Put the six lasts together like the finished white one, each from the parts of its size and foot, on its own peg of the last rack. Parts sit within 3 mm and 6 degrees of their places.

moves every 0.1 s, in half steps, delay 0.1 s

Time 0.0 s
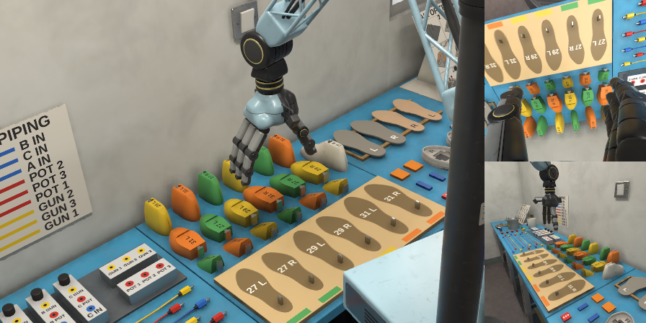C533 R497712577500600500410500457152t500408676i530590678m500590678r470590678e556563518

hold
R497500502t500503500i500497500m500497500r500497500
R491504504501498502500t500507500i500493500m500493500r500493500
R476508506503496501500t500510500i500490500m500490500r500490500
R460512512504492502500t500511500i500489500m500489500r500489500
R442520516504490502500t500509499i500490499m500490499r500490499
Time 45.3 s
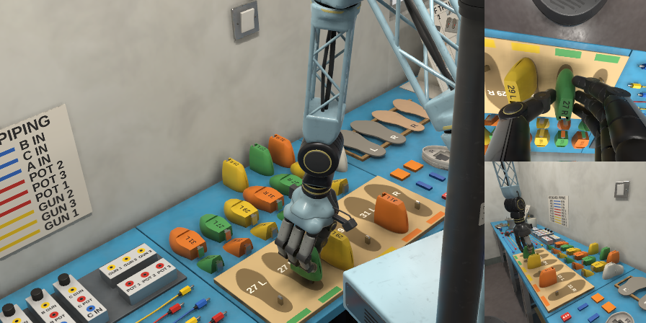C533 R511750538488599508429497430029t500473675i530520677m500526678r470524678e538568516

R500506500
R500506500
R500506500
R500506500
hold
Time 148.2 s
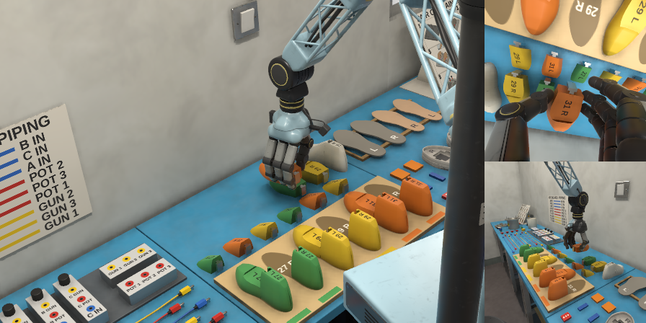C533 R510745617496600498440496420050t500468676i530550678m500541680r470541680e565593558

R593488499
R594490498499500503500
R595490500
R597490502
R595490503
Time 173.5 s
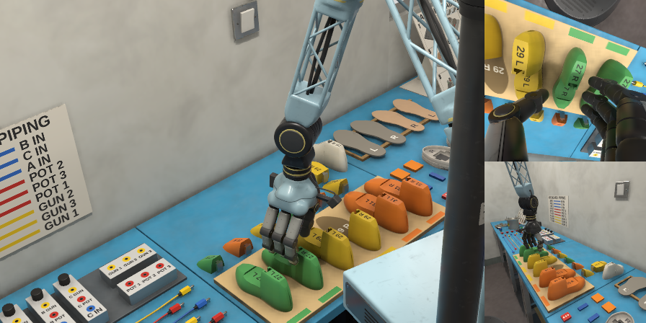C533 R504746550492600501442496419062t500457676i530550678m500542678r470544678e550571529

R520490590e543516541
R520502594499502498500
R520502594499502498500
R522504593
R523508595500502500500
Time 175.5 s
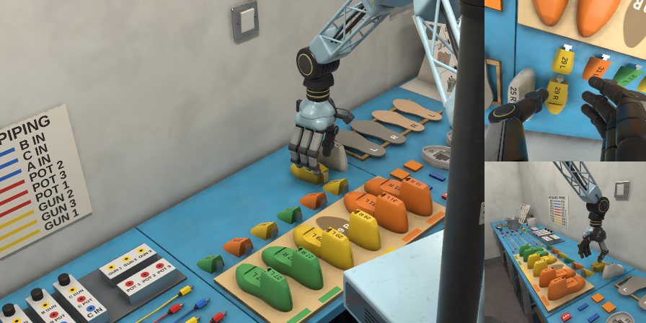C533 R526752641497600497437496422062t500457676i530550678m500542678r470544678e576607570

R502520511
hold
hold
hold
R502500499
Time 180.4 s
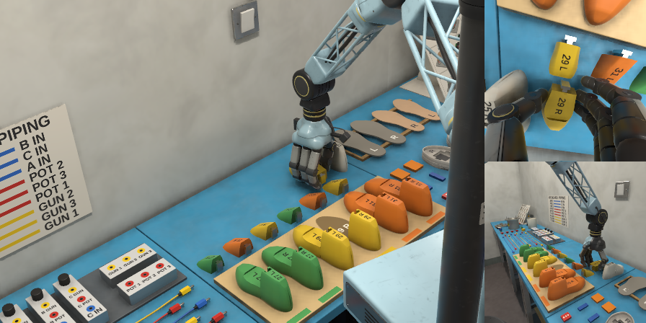C533 R524765641499600500436499423048t500456676i530537678m500527682r470527682e571615573

R499488498
R500482500
R500482500
R502486499
hold
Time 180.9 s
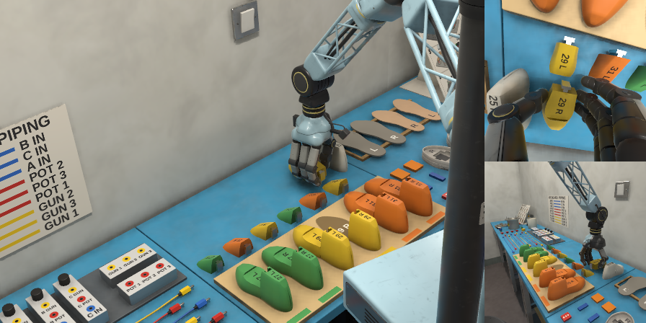C533 R524762641499600499436499423048t500457676i530537678m500528683r470528682e571613572

hold
hold
R500492500
R501482502
R503472501
R503462501
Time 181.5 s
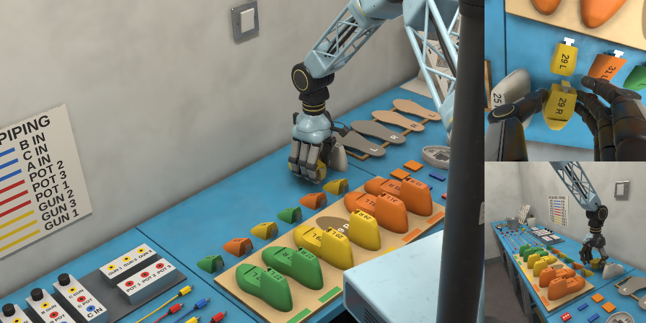C533 R524760641499600499436499423048t500457676i530537678m500528683r470528682e572612572

R502448496499500503500
R501438487
R506446458497498502500
R510460431497498502500
R514476412497498502500
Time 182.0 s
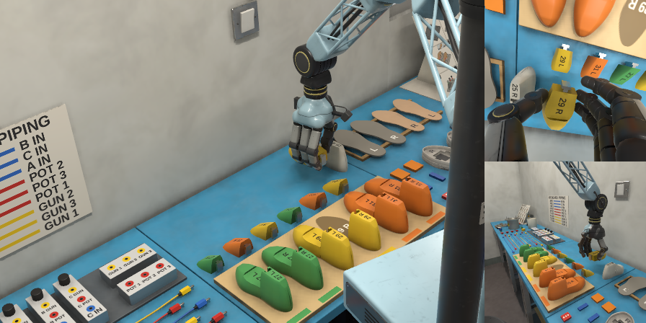C533 R525748637498600499437498423048t500457676i530537678m500528683r470528682e575602566

R516484404
R516488399497498502500
R516488399
R518488403497498502500
R519490404495498503500
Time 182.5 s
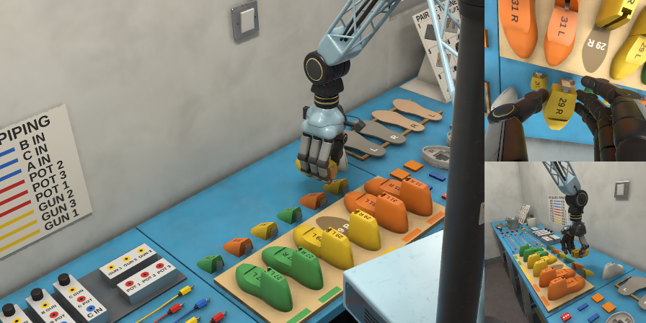C533 R529743612496600497438495422048t500457675i530537678m500528683r470528682e579587555

R519490409
R522492412497498502500
R523498421497498502500
R526502433
R527504449497500502500
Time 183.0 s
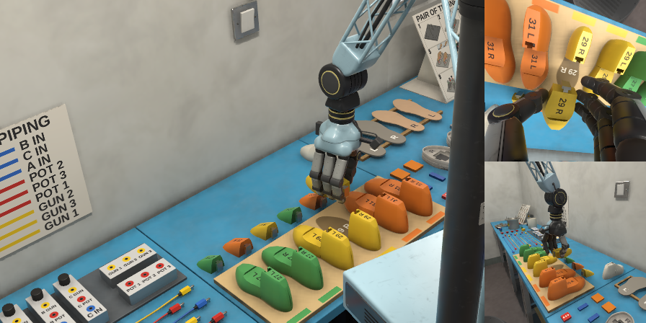C533 R534741588494600495439493421048t500457675i530537678m500528683r470528682e583576544

R520504461
R513502472
R508500483498500501500
hold
hold
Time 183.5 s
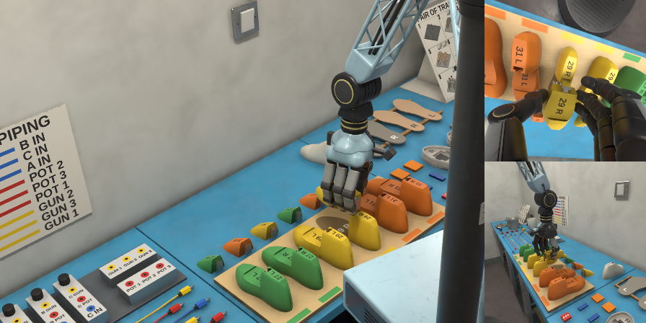C533 R539742578493600493440491421048t500457675i530537678m500528683r470528682e585574541

hold
hold
hold
R501502497500498500500
hold
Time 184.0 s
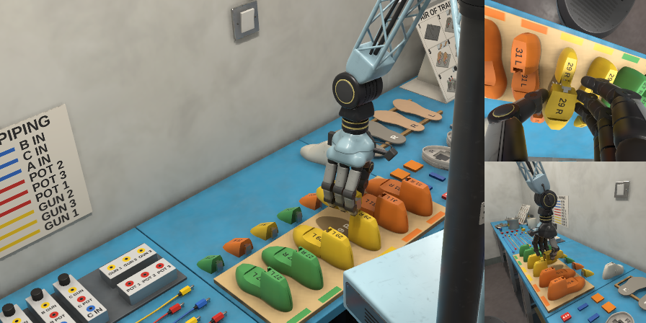C533 R539742578493600493440490421048t500457675i530537678m500528683r470528682e586574541

R499502498
R497502499501500502500
hold
hold
hold
R500500500
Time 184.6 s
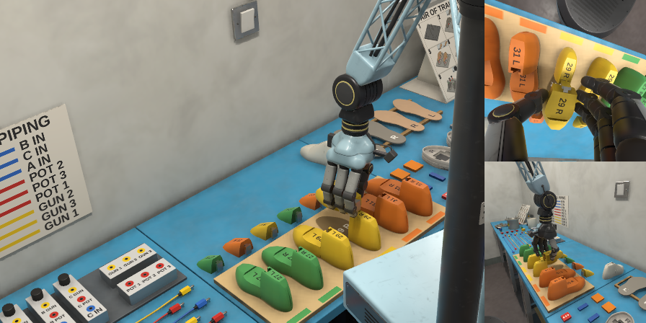C533 R539743577492599493440490420048t500457675i530537678m500528683r470528682e586574542

R498502501
R498502501
R500502500
R500504500
R500504500
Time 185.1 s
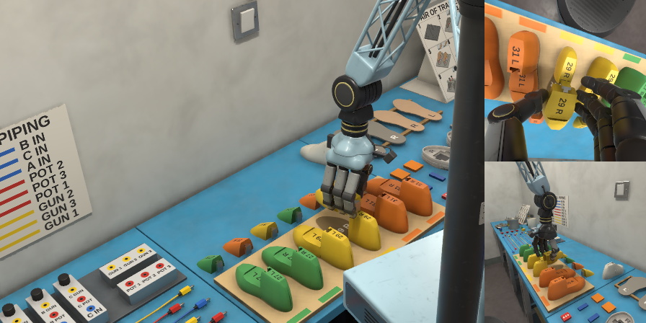C533 R539744578492599493440490420048t500457675i530537678m500528683r470528682e585575542

R501502502
R503502501
hold
hold
hold
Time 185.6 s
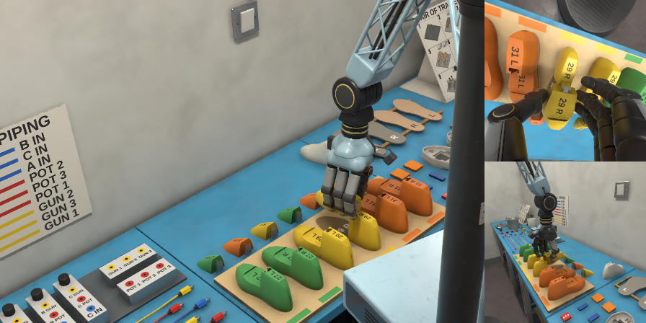C533 R539745578492599493440490420048t500457675i530537678m500528683r470528682e585575543

R499502498
R497506499
R497510499
R500510500
R500512500
R500512500
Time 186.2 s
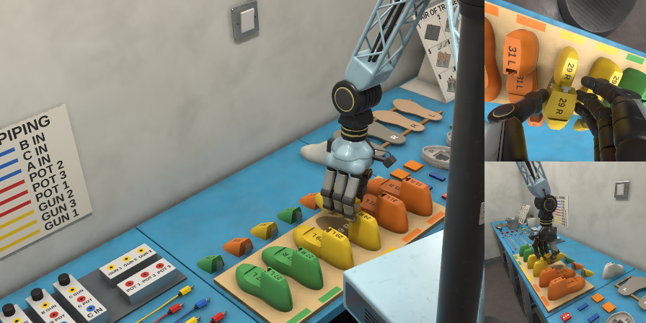C533 R538747578493599493440490420048t500457675i530537678m500528683r470528682e584577545

R500512500
R502510499
hold
hold
R500498500
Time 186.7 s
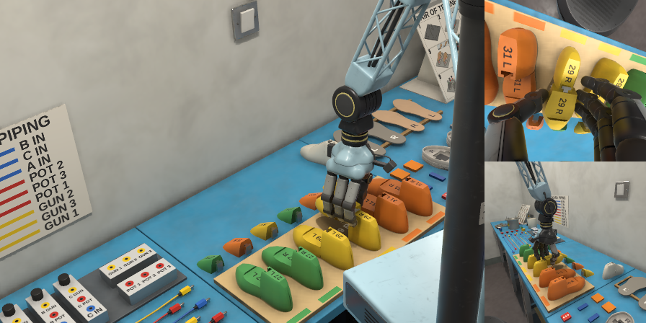C533 R538750578492599493440490420048t500457675i530537678m500528683r470528682e583579547

hold
R500500500
R500508500
R500516500
R500520500
R499518498
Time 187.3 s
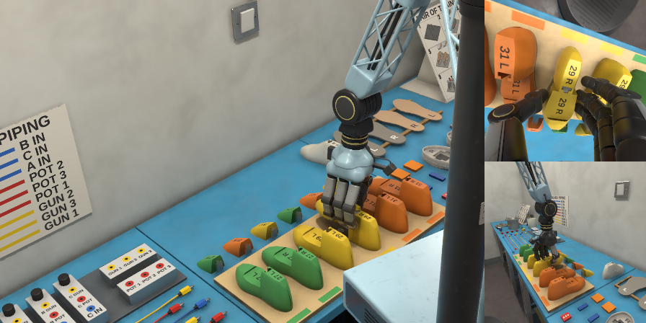C533 R539753578492599493440490421048t500457675i530537678m500528683r470528682e583580548

R499518498
R500518500
R502518499
R501518497
R499520498
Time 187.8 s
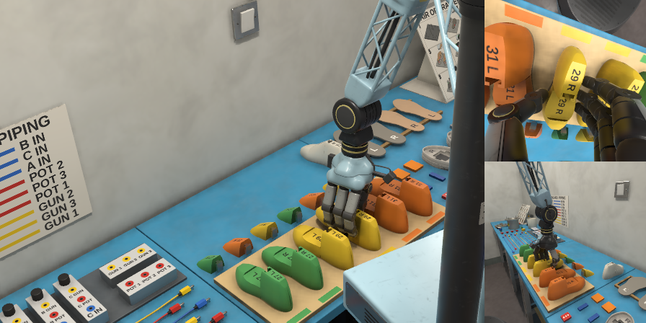C533 R539758577492599493440490420048t500457675i530537678m500528683r470528682e581583551

R500518500
R500514500
R500510500
R500508500
R500508500
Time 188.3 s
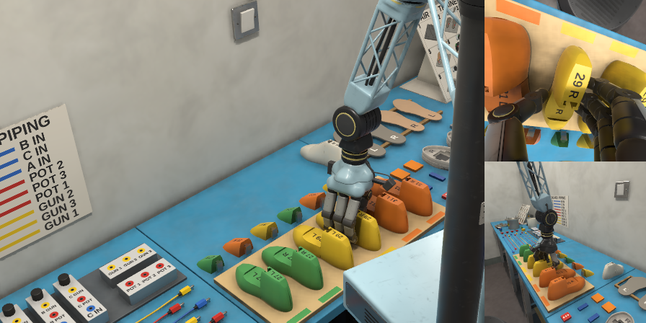C533 R538762577492599493440490420048t500457675i530537678m500528683r470528682e579586554

hold
hold
R500504500
R500500500
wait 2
Rt500492500i500504500m500506500r500503500
Rt500487500m500509500r500505500
Rt500482499m500510500r500506500
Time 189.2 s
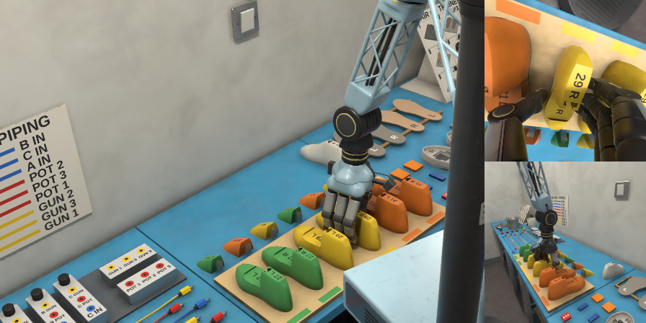C533 R538762577492599493440490420049t500457675i530537678m500529683r470529682e579587554

Rt500487499m500506500
R500500500t500499500m500500498r500501498
Rt500509501m500499498
Rt500516501m500498498r500499498
Rt500509501m500500498
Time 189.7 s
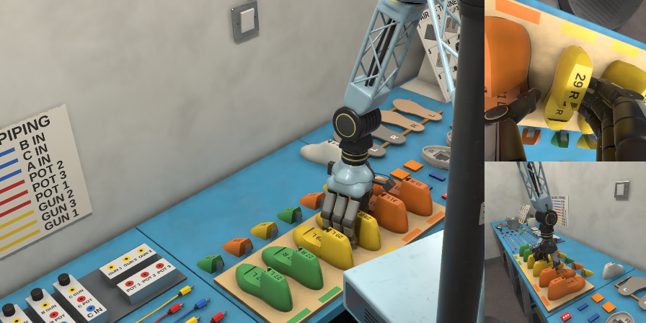C533 R538762577492599493440490420067t500445675i530540678m500536681r470533681e578587555

Rt500502500m500500498r500501498
Rm500501498
Rt500496500r500501499
Rt500498500
R500498500
R500492500
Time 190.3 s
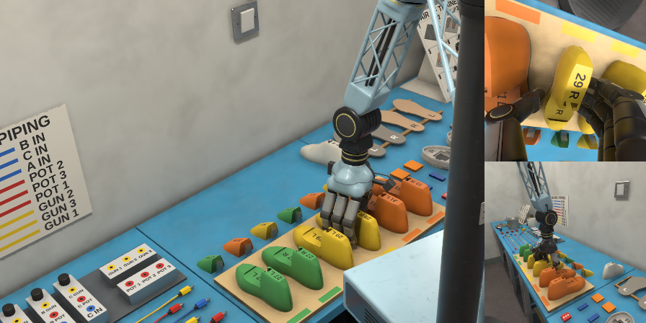C533 R538762577492599493440490420061t500452676i530540678m500536678r470534678e578587555

R500484500
R502472499
R502460499
R500442500e520462461
R496432498
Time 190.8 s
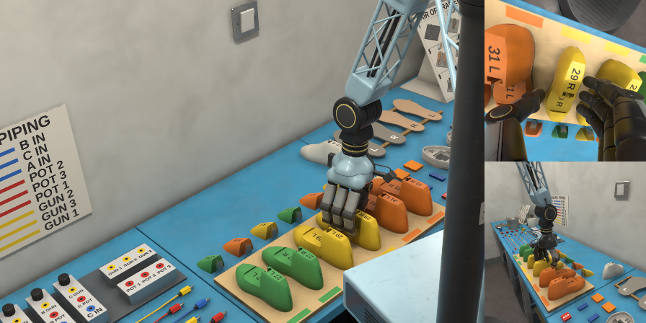C533 R539755577492599494440490420061t500452676i530540678m500536678r470534678e581582551

R476434496
R451444494
R427470490500504500500
R412494486499508498500
R404504484499510498500
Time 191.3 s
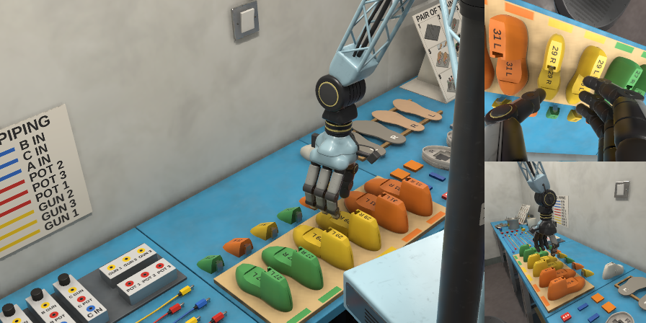C533 R527742575492600494439491422061t500451676i530540678m500536678r470534678e579574541

R402504485502512499500
R404502484502512499500
R402502485502512499500
R405504486502512499500
R407504482502510499500
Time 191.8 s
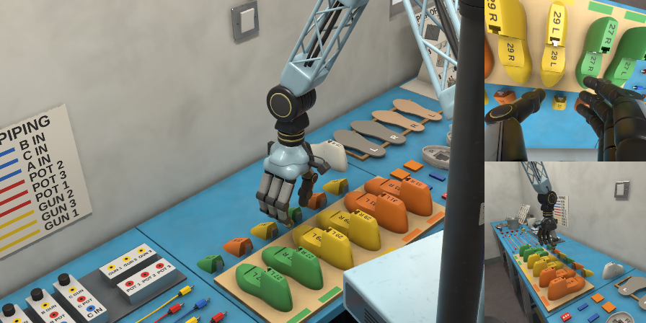C533 R501743572494600495430492429061t500451676i530540678m500536678r470534678e560576540

R409506481502510499500
R407506482502512499500
R404504484502512499500
R404504484502510499500
R404506484502510499500e430524481
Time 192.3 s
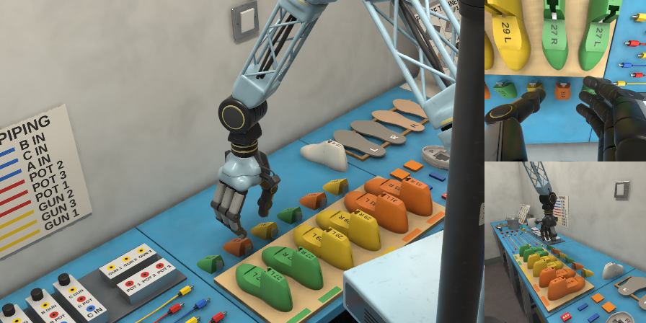C533 R475744567495600497423494437061t500451676i530540678m500536678r470534678e541581538

R409508485502512499500
R425524487500512500500
R444540491502512499500
R465546494502512499500
R476540492502510499500
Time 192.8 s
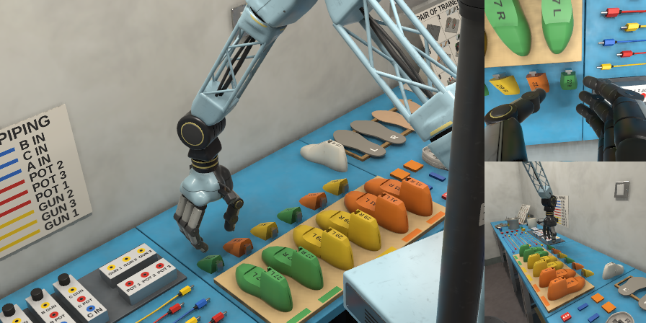C533 R455751564497600498416496445061t500451676i530540678m500536678r470534678e524590535

R488528496503510501500
R492518498503510501500
R497508499
R499502498500502500500
hold
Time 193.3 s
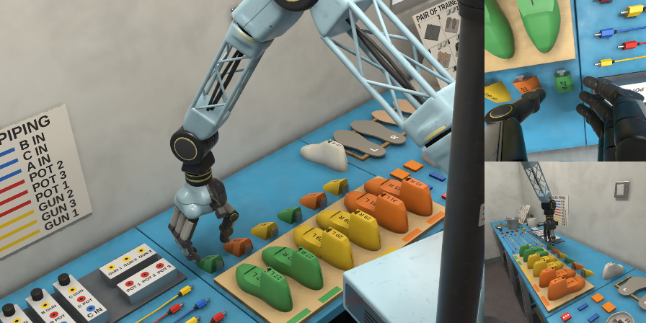C533 R452757563497600499412497452061t500451676i530540678m500536678r470534678e517594534

hold
Rt500510500i500491500m500498500r500509500
hold
Ri500491500r500509500
Ri500492500
Rr500503500
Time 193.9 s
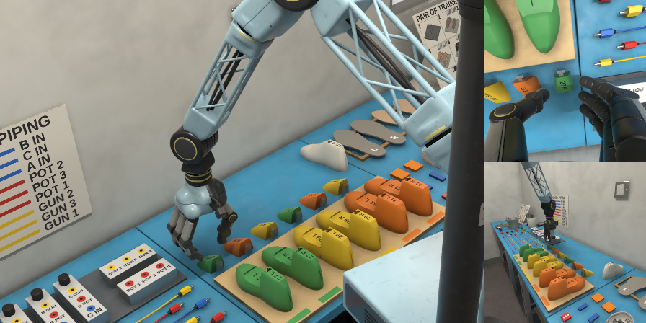C533 R452756563497600499412497452052t500459676i530532678m500535678r470542678e517594534

hold
hold
hold
hold
R501504502
R501508502500502500500
